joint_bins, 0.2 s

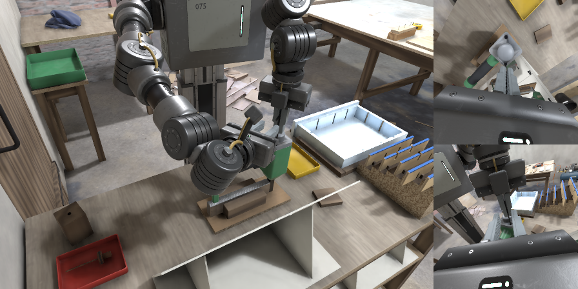R joints 88 10 -109 35 -8 102 -114, 610 -44 308, -61 78 -17, 79 62 0, 24. L joints 123 -6 -129 80 -53 39 -49, 563 15 269, 0 0 -100, 73 68 0, 3. Torso joints 755. Base. Camera 1093 -322 687, -75 25 -61, 31 95 1

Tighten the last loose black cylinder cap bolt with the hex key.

128 128 128 128 128 128 128 56 127 127 127 126 127 130 40 0 128 128 128 128
